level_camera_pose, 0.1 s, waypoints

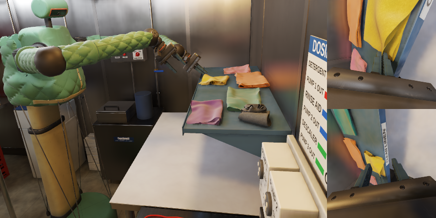R 60 274 1366, 65 76 6, -76 64 8, 51. L 219 361 1561, 74 64 -19, -62 77 16, 3. Base. Camera 1646, -3 34 94, 100 8 0
R515568591565576506424564508051 L555590640574564481438577516003 B500500500

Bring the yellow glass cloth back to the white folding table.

R523570591562578508421561513040 L554591641574564481438577516006
